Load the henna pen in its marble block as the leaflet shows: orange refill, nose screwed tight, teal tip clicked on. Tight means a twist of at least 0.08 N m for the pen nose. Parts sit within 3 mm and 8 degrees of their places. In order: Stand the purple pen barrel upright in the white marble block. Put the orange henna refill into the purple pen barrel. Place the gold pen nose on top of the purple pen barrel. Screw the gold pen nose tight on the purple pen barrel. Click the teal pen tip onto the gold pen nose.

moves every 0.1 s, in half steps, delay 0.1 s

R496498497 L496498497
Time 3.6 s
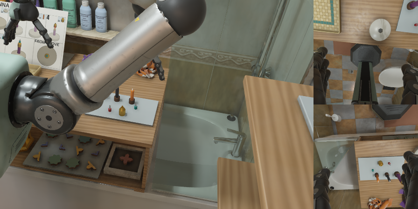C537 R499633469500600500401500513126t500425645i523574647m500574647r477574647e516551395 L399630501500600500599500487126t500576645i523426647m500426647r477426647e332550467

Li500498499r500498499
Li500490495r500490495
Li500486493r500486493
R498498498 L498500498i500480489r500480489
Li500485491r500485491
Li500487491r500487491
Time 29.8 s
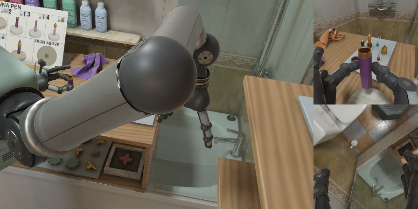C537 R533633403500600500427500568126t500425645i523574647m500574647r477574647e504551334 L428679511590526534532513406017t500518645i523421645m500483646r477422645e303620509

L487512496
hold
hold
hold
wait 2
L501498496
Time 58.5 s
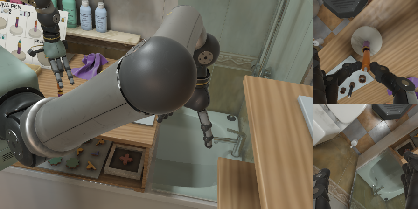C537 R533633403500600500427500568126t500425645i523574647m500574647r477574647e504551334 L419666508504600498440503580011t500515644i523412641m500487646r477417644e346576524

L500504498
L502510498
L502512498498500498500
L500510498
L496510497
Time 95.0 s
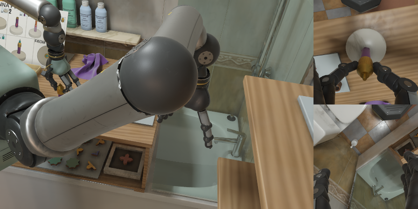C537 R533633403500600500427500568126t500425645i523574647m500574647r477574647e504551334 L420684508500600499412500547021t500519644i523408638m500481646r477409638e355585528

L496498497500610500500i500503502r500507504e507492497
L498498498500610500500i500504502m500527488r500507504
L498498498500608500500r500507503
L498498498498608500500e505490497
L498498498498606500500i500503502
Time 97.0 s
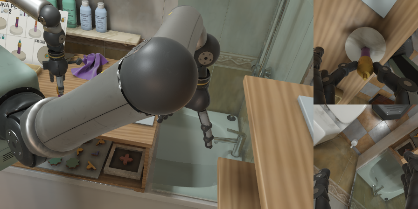C537 R533633403500600500427500568126t500425645i523574647m500574647r477574647e504551334 L419684508499600500531500405021t500519644i523421645m500481646r477422645e356580527

hold
L498498500500512500500
L498498500500524500500
L500500500500528498500
L500500500500528498500
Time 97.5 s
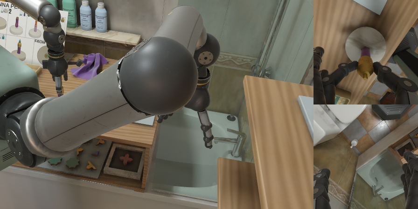C537 R533633403500600500427500568126t500425645i523574647m500574647r477574647e504551334 L419684508499600500519500402021t500520645i523421645m500481646r477422645e356580527

L500498500500518500500
hold
L496500499500502500500
hold
Lt500486495m500520492
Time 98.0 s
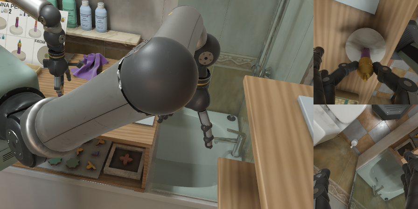C537 R533633403500600500427500568126t500425645i523574647m500574647r477574647e504551334 L420684508499600500506500400021t500520645i523421645m500481646r477422645e356580527

Lt500495499m500507498
Lt500501500m500500501
Lm500499500
L496496499t500501500
L496480499m500500499
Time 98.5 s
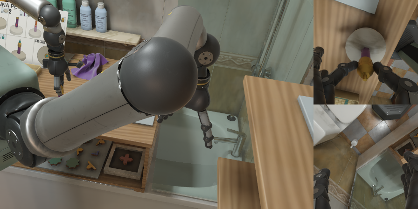C537 R533633403500600500427500568126t500425645i523574647m500574647r477574647e504551334 L420684508499600500506500400025t500522645i523421645m500479647r477422645e356580527

L498458500t500503499m500498499e490476490
L502442498t500508500i500492496m500493500r500492496e490468486
L507436495500496500500t500509500i500486492m500492500r500486492e494468485
L516442499500484500500t500506500i500486492m500495500r500486492e504472487
L526456502500474500500i500489492m500498500r500487491e518478491
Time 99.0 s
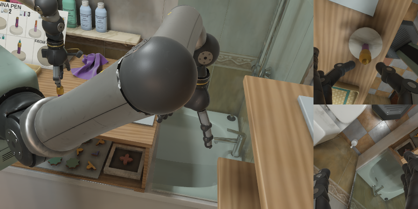C537 R533633403500600500427500568126t500425645i523574647m500574647r477574647e504551334 L421671508500600501509501400038t500528645i523412640m500472646r477413641e353574524

L534474504500468500500i500491493r500488492e531486495
L536494504500466500500i500493494r500490493e538494501
L536502504500464500500i500493494e540498501
L538504504500464500500
L536506504500464500500r500499499
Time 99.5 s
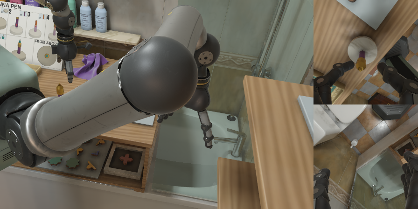C537 R533633403500600500427500568126t500425645i523574647m500574647r477574647e504551334 L430667509499600500540501408041t500530645i523399631m500472646r477399631e361570523

L535506506500464498500r500498498
L534508506500464498500
L536508504500464500500
L537510506500464500500r500497497
L537510508502464498500
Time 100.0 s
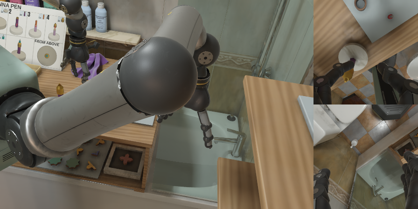C537 R533633403500600500427500568126t500425645i523574647m500574647r477574647e504551334 L441670511499600500568501427041t500530645i523398629m500472646r477400631e371572523

L535510506502464498500
L534506504500464498500
L534504504500464500500
L534506504500464500500e540506493
L534508504500464498500e536506494
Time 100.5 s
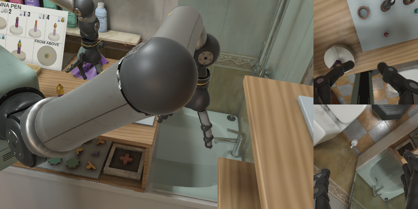C537 R533633403500600500427500568126t500425645i523574647m500574647r477574647e504551334 L451672513499600500589501454041t500530645i523398629m500472646r477399631e381575523

L532506505500464498500
L534504506500464500500
L535504506500464500500
L538504504500464498500
L536504504502464498500
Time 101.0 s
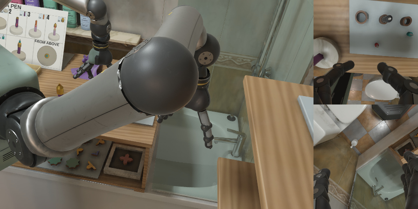C537 R533633403500600500427500568126t500425645i523574647m500574647r477574647e504551334 L461674514499600500599501487041t500530645i523398629m500472646r477399631e391577521

L534506504502462500500
L532508503500464500500
L532506505500464498500
L532508505500464498500
L532508505500464500500e540506480
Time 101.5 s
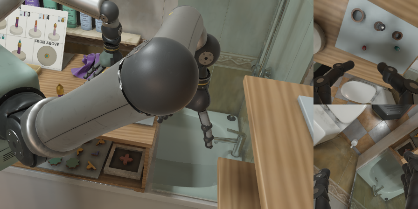C537 R533633403500600500427500568126t500425645i523574647m500574647r477574647e504551334 L471676516500600500597500522041t500530645i523398629m500472646r477399631e400582519

L532508505500464500500e539498476
L538506504500464498500e541504477
L540510505500466498500e544520479
L546514504502466500500
L552518505500466500500
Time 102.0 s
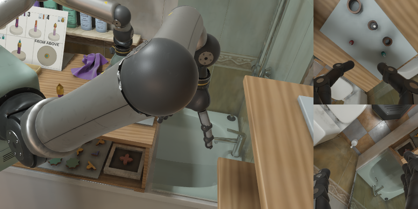C537 R533633403500600500427500568126t500425645i523574647m500574647r477574647e504551334 L482679517499600500585501553041t500530645i523398629m500472646r477399631e410584514

L556522507500470498500
L555522509500476498500
L543518507
L530514503502496498500
L512508502
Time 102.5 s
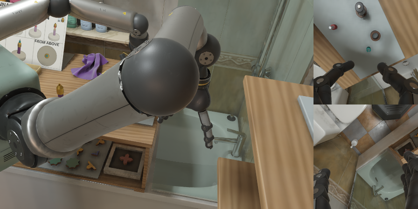C537 R533634403500600500427500568126t500425645i523574647m500574647r477574647e504551334 L497685519499600499572501570041t500530645i523398629m500472646r477399631e425593504

L500502500
hold
L496498499500500500500
L498498500
hold
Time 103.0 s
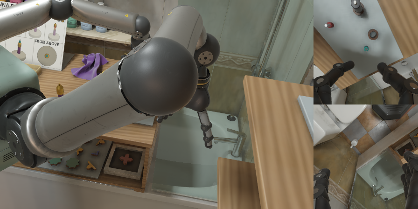C537 R533633403500600500427500568126t500425645i523574647m500574647r477574647e504551334 L498685519499600500571500570041t500530645i523398629m500472646r477399631e427594502

hold
hold
hold
L494498501
hold
L494498499
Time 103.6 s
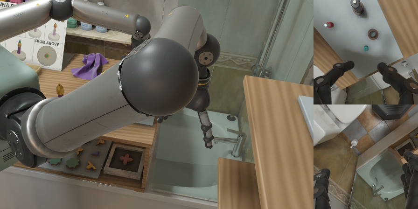C537 R533633403500600500427500568126t500425645i523574647m500574647r477574647e504551334 L498685520499600500571500570041t500530645i523398629m500472646r477399631e427594502

hold
hold
hold
L496518501t500497500m500503500r500498498
L496538501500500498500t500495500m500504500
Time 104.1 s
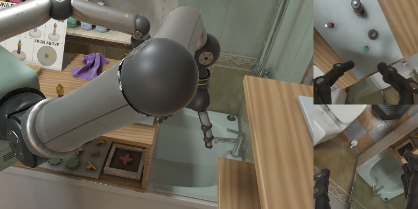C537 R533633403500600500427500568126t500425645i523574647m500574647r477574647e504551334 L498686520500600500571500570041t500530645i523398629m500472646r477399631e427594502

L498554502m500504500
L498560502t500495500m500504500
L500558500t500495500m500504500
L498546498m500504500
L498534498t500496499i500501501m500506499r500498498
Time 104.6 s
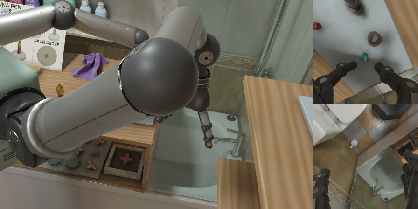C537 R533633403500600500427500568126t500425645i523574647m500574647r477574647e504551334 L498701520500600500571500570028t500523645i523398629m500478646r477400632e429603502

L496524499t500499500i500499500m500500501r500497497
L496512499t500498500m500503500r500497497
Lt500492498i500504503m500511497r500499499
Lt500500501i500501500m500500501r500496496
Lt500502501i500498498m500497501r500496496
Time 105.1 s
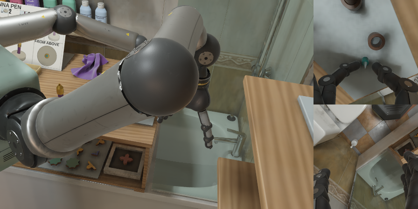C537 R533633403500600500427500568126t500425645i523574647m500574647r477574647e504551334 L498705520500600500571500570015t500518644i523401632m500486645r477401633e429607502

Li500498498r500496496
Lt500502500
L494498501i500497498
L490498500498500500500i500495495
L490496498i500496497
Li500497497r500496496
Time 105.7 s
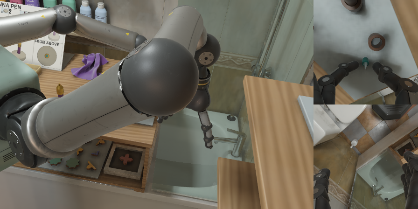C537 R533633403500600500427500568126t500425645i523574647m500574647r477574647e504551334 L498705520500600500571500570023t500521645i523401632m500480647r477402633e429607502

hold
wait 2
Lr500496496
L496500497
hold
hold
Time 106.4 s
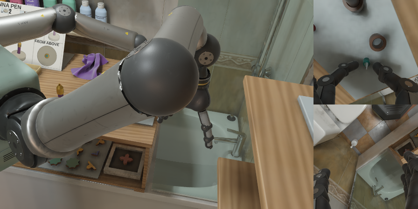C537 R533633403500600500427500568126t500425645i523574647m500574647r477574647e504551334 L497705520500600499571500570023t500521645i523398629m500480647r477402633e429607503

L496498499r500496496
hold
Lt500499500m500502500r500495496
L496496501t500495500m500505500
Lm500505500
Lm500506500
L498498500t500495500m500506500
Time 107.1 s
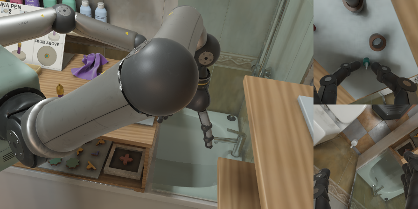C537 R533633403500600500427500568126t500425645i523574647m500574647r477574647e504551334 L497705520500600499571500570016t500518645i523398629m500484647r477399631e429606503

Lm500506500
L496498499t500496500m500506500
Lt500495500m500506500
Lm500506499
Lt500498500m500502499
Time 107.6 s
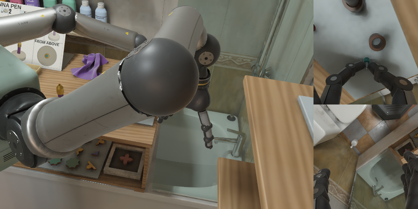C537 R533633403500600500427500568126t500425645i523574647m500574647r477574647e504551334 L498705520500600499571500570003t500513645i523398629m500492647r477398630e429606503

Lt500497499i500501501m500507497
Lt500493497i500505504m500513494r500503502
L494498499t500490495i500506505m500517491r500506505
L494486499i500506505m500516492r500508506
L494472501t500489495i500506505m500516492r500506504
L496464501i500507505r500504503
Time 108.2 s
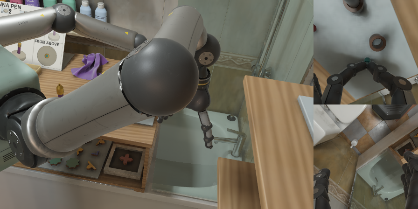C537 R533633403500600500427500568126t500425645i523574647m500574647r477574647e504551334 L497704520500600499571500570000t500511645i523403634m500494646r477406637e428606503

L496464499i500507504
L496468499i500507504r500499499
L498472500i500507504
L498484500i500507504
Li500507504r500503502
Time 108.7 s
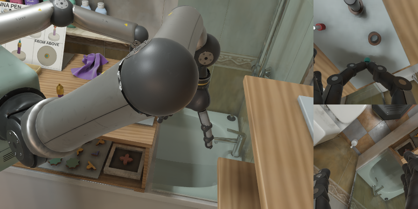C537 R533633403500600500427500568126t500425645i523574647m500574647r477574647e504551334 L497695520500600500571500570000t500511644i523413640m500494646r477412640e427600503

L496498499i500506503r500505503
Li500505503r500504502
L496494499
L496476499i500502501r500502501
L494452499r500503501
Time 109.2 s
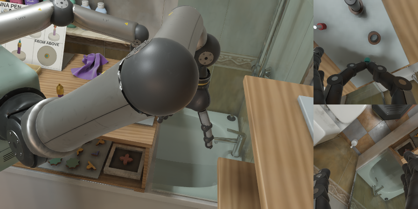C537 R533633403500600500427500568126t500425645i523574647m500574647r477574647e504551334 L498695520500600499571500570000t500511644i523421645m500494646r477416643e427600503

L488432500
L476426498r500503501
L453432492500500502500r500504502e458440521
L425442487e437434534
L403458485497500504500e417448547
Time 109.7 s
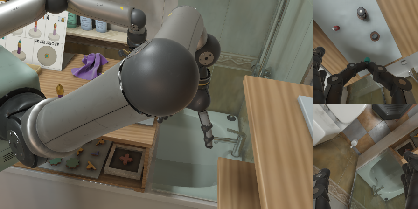C537 R533633403500600500427500568126t500425645i523574647m500574647r477574647e504551334 L493678519500600500571500570000t500511644i523422645m500494646r477420644e421588507

L391470483e408462549
L387474483495500503500e408458537
L386472480e408460529
L392474481497500504500e412472526
L390476481497500506500
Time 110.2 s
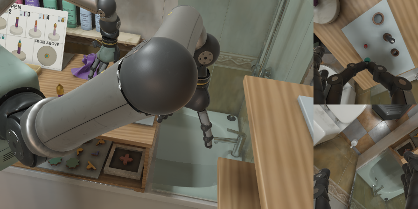C537 R533633403500600500427500568126t500425645i523574647m500574647r477574647e504551334 L465670515498600498571503570000t500511644i523422645m500494646r477423645e395575518

L390476481495500505500
L389478483e406474504
L393482484497500504500e411472497
L401488485497500504500e419490500
L415502489497500504500
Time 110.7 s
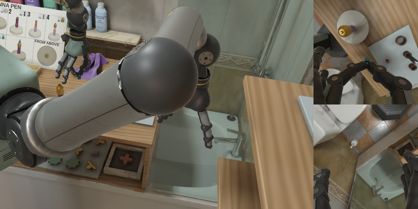C537 R533633403500600500427500568126t500425645i523574647m500574647r477574647e504551334 L436664510496600496571506570000t500511644i523422645m500494646r477423646e368569521

L428516496
L446520497
L464520498498500502500
L482512497
hold
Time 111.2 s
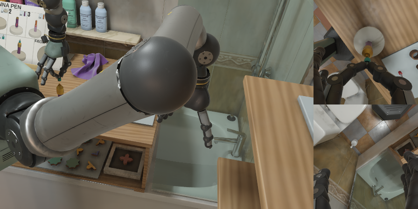C537 R533633403500600500427500568126t500425645i523574647m500574647r477574647e504551334 L419667508494600494571508570000t500511644i523422645m500494646r477423646e353572523

hold
hold
hold
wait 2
L500498500
hold
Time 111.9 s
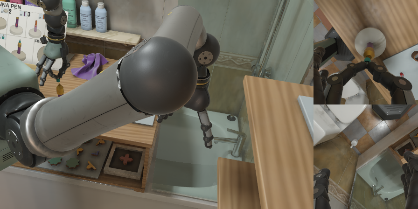C537 R533633403500600500427500568126t500425645i523574647m500574647r477574647e504551334 L418668508494600494571509570000t500511644i523422645m500494646r477423646e353573523

hold
hold
L500506498
L503510496
hold
Lm500515493
